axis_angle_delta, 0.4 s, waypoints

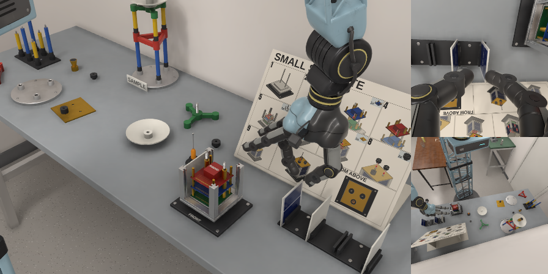R 408 -511 165, 3 9 -100, 29 95 10, 16, tips 0 -21 176, 30 122 159, 0 18 178, -30 125 157. Base. Camera -328 -623 774, 74 33 -59, 41 -91 0

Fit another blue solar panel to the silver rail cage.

position: 0.2 -4.9 -4.2; rotation: -0.84 -0.41 -0.37 1.0; gripper: 1.5; thumb: 0.0 0.0 0.0; index: 0.0 0.3 -0.3; middle: 0.0 0.0 0.0; ring: 0.0 0.0 0.0
base: 0.0 0.0 0.0
